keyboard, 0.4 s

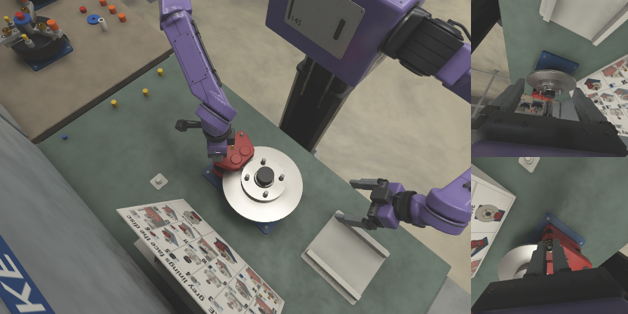R -18 738 367, 0 100 0, -6 0 100, 16. L 319 689 219, -55 77 33, -51 0 -86, 94. Base. Camera 888, 4 90 44, 100 -5 0

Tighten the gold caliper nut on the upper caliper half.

R> d1 f1 e18 x6
